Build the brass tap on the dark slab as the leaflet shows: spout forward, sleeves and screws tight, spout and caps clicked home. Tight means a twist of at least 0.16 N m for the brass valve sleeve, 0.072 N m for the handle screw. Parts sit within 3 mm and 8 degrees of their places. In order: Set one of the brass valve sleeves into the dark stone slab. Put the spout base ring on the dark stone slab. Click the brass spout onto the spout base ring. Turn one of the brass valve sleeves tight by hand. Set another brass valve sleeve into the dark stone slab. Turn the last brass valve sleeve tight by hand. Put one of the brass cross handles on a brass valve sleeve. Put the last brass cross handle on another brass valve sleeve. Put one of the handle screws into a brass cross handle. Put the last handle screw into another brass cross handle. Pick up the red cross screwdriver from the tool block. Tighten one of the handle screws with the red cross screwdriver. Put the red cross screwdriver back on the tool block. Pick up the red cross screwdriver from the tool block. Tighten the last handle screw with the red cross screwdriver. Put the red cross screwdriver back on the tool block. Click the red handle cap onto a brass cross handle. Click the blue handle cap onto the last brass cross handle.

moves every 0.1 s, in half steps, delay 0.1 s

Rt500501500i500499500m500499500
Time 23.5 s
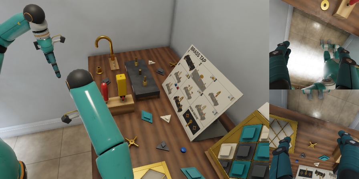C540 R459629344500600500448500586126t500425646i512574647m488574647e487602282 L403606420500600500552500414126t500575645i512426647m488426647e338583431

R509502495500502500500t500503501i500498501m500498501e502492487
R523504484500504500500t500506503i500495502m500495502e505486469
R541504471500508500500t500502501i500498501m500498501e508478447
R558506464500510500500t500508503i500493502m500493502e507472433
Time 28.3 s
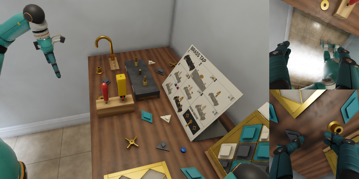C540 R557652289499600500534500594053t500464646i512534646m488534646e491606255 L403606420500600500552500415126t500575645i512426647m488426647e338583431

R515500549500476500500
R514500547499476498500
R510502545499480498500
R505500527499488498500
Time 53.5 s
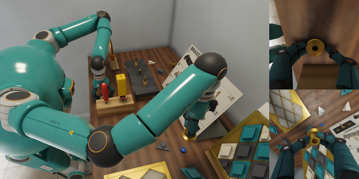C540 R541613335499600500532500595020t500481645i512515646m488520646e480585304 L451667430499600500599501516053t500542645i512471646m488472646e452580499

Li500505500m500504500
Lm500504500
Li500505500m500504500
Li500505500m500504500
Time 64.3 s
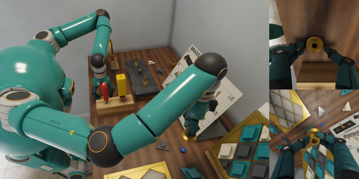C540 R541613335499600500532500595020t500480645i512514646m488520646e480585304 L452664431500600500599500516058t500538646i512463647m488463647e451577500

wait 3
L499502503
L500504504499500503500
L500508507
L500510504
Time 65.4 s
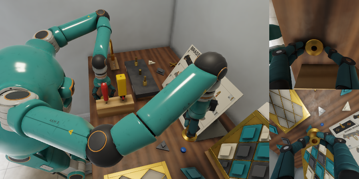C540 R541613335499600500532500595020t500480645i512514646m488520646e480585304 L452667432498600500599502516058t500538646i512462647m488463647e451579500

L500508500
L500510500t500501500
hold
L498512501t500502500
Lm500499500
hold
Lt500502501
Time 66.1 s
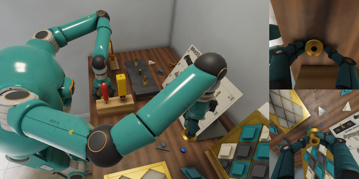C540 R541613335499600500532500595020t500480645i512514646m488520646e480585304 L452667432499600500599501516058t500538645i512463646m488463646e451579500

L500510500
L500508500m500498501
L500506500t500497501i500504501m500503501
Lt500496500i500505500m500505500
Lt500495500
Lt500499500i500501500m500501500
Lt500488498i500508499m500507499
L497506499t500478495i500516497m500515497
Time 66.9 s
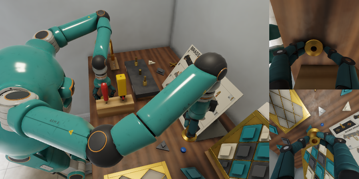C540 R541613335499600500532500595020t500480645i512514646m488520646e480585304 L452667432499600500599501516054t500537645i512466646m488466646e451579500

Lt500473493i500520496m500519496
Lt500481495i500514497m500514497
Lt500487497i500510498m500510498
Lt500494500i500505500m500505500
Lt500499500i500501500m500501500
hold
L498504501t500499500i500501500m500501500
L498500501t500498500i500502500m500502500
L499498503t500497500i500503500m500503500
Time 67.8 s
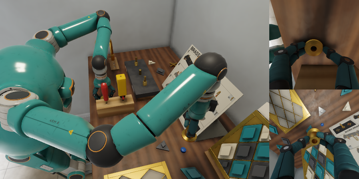C540 R541613335499600500532500595020t500480645i512514646m488520646e480585304 L452667431499600500599501516047t500533645i512468646m488468646e451579500

L499496503t500495500i500504500
L500494500
L500492496
Lm500503500
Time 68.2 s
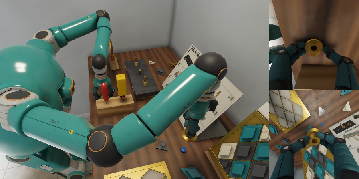C540 R541613335499600500532500595020t500480645i512514646m488520646e480585304 L452666432499600500599501516044t500531645i512469647m488470646e451578500

hold
Li500502500
Lm500501500
L498500501t500499500i500501500
L498498501t500499500
L500496500t500501500i500499500m500499500
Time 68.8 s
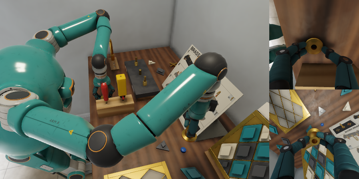C540 R541613335499600500532500595020t500480645i512514646m488520646e480585304 L452665431498600500599502516040t500529645i512471647m488472646e451578500

L500494500t500502500i500497500m500497500
L501494502501500497500i500498500m500498500
L501494502t500509500i500491500m500491500
L500494500
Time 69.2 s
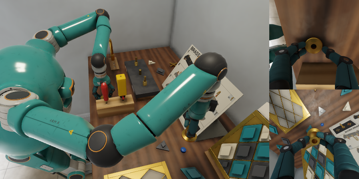C540 R541613335499600500532500595020t500480645i512514646m488520646e480585304 L452664431500600500599500516046t500532645i512468647m488469647e450577501

Li500494500m500493500
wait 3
Lt500501500i500499500m500499500
Lt500506501i500494501m500494501
Lt500515503i500483503m500483503
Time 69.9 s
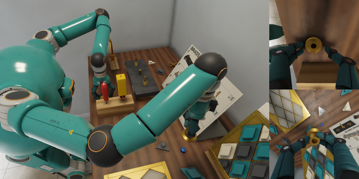C540 R541613335499600500532500595020t500480645i512514646m488520646e480585304 L452664431500600500599500516060t500539645i512462647m488462646e450577500

Lt500525502i500473501m500476502
Lt500528500i500474500m500470499
Li500481497
Lt500511498i500488498
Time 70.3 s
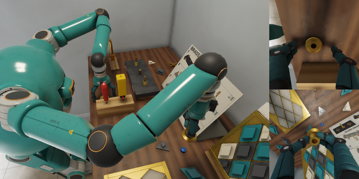C540 R541613335499600500532500595020t500480645i512514646m488520646e480585304 L452664431500600500599500516116t500567648i512434649m488433649e450577500

Lt500507498
Lt500504498i500497499
Lt500497499i500504499m500503499
Lt500488500i500512500m500511500
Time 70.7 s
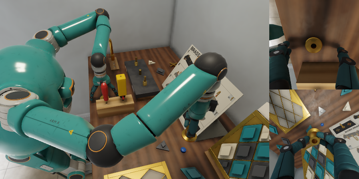C540 R541613335499600500532500595020t500480645i512514646m488520646e480585304 L452664431500600500599500516126t500575646i512426647m488427647e450577500

Lt500488500i500512500
Lt500489500i500511500m500511500
Lt500493499i500511499m500510499
Lt500494500i500511500m500510500
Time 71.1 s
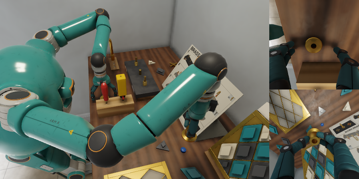C540 R541613335499600500532500595020t500480645i512514646m488520646e480585304 L452664431500600500599500516103t500561646i512441647m488440647e450577500

Lt500495500i500512500m500510500
Lt500494500i500512497m500511499
Lt500493500i500512493m500511496
Lt500492500i500507495m500512491
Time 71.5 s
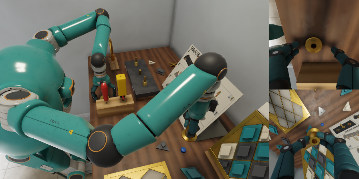C540 R541613335499600500532500595020t500480645i512514646m488520646e480585304 L452664431500600500599500516083t500554646i512456645m488453646e450577500

Lt500491499i500505494m500506494
Lt500491495m500504494
Lt500491492
Lt500495498i500502499m500503498
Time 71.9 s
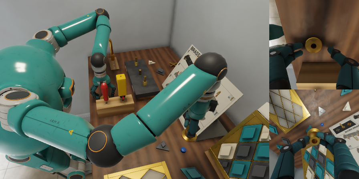C540 R541613335499600500532500595020t500480645i512514646m488520646e480585304 L452664431500600500599500516063t500543643i512463638m488463638e450577500

Lt500493503i500506498m500506498
Lt500499498i500500499m500499500
Lt500497498i500501500m500501500
Lt500494496i500503500m500503500
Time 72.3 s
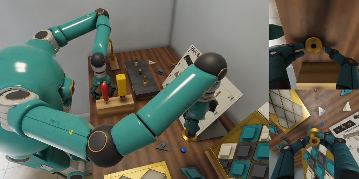C540 R541613335499600500532500595020t500480645i512514646m488520646e480585304 L452664431500600500599500516054t500537641i512466637m488466637e450577500

Lt500501496i500498500m500498500
Li500497500
hold
Lt500502500i500497501m500497501
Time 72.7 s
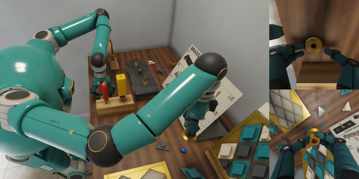C540 R541613335499600500532500595020t500480645i512514646m488520646e480585304 L452664431500600500599500516055t500537636i512464637m488464637e450577500

L500502500
L500506500t500502502i500498502m500498502
L498510501
L499510503m500499502
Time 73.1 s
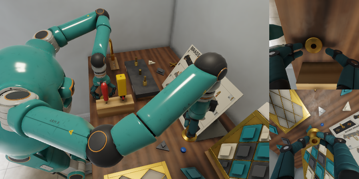C540 R541613335499600500532500595020t500480645i512514646m488520646e480585304 L452665431500600500599500516060t500539637i512462638m488462638e451578500

L499510503i500500501m500500501
Rt500525488m500476489 L498512501
L498514501
L498512501
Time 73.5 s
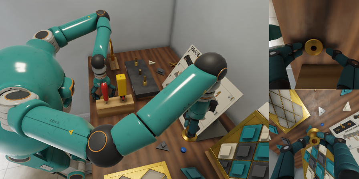C540 R541613335499600500532500595020t500480645i512514646m488520646e480585304 L452667432500600500599500516061t500540638i512461640m488461640e451580501

L498512501
L498512501
L500508500
L500510500t500500501
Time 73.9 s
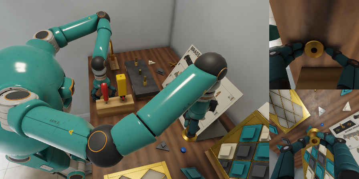C540 R541613335499600500532500595020t500480645i512514646m488520646e480585304 L451669432500600500599500516061t500540638i512461639m488461639e451581501

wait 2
Lt500496496i500505493m500505493
Lt500495493
Li500505493m500505493
Li500505496m500505496
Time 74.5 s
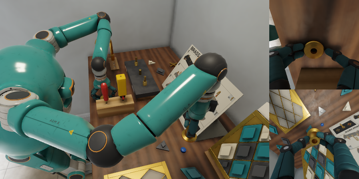C540 R541613335499600500532500595020t500480645i512514646m488520646e480585304 L452670432500600500599500516051t500535632i512467633m488467633e451582500

Lt500499499i500505498m500505498
Lt500499498i500504499m500505499
Lt500498499i500505500m500505500
Lt500499501i500501500m500501500
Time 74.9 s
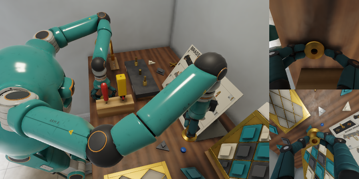C540 R541613335499600500532500595020t500480645i512514646m488520646e480585304 L451670432500600500599500516046t500534630i512471631m488471631e451582500

Lt500497502i500502499m500502499
Lt500497502
Lt500496499i500503499m500504499
Li500504499
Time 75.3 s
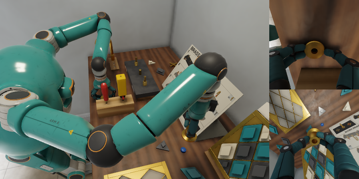C540 R541613335499600500532500595020t500480645i512514646m488520646e480585304 L452670432500600500599500516045t500533631i512471631m488471631e451581500

hold
L500500500
L500498500
L500494500e501490497
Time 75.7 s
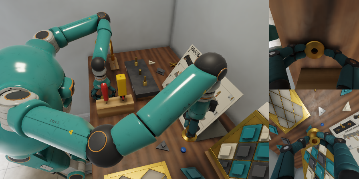C540 R541613335499600500532500595020t500480645i512514646m488520646e480585304 L452670432500600500599500516044t500533631i512472631m488472631e451581500

L500492500
L500490500t500495499i500504499m500504499
L500490500
L500494500t500494497i500505498m500505498
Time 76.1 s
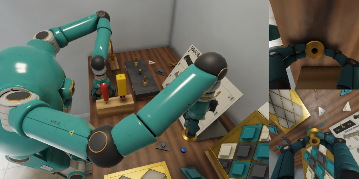C540 R541613335499600500532500595020t500480645i512514646m488520646e480585304 L452668432500600500599500516044t500533631i512472631m488472631e451579500

hold
Lt500492497i500506498m500506498
hold
hold
L500486500t500491497i500507498m500507498
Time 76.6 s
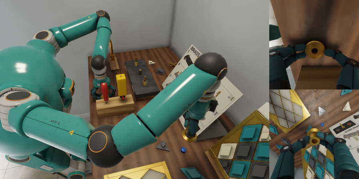C540 R541613335499600500532500595020t500480645i512514646m488520646e480585304 L452667432500600500599500516044t500534631i512472631m488472631e451579500

L503472501
L505460501t500489496i500508497m500508497
L509454504
L515452510
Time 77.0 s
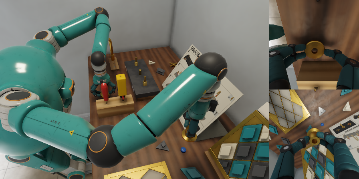C540 R541613335499600500532500595020t500480645i512514646m488520646e480585304 L453660432500600500599500516044t500533631i512472631m488472631e449574502

L522450513
L525454518e477472516
L528462523
L535466528
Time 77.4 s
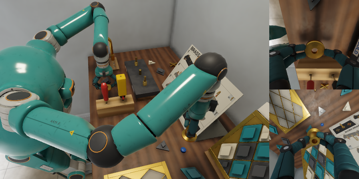C540 R541613335499600500532500595020t500480645i512514646m488520646e481586304 L458650436500600500599500516044t500533631i512472631m488472631e444569506

L544466532
L551470535
L551474535e482488513
L551476535
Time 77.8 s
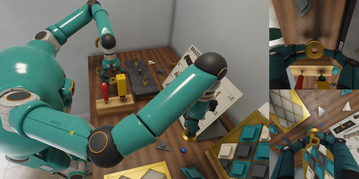C540 R541613335499600500532500595020t500480645i512514646m488520646e480586304 L468643444499600500599501516044t500533631i512472631m488472631e439567510

L552478537
L549486536
L553488534
L552492532
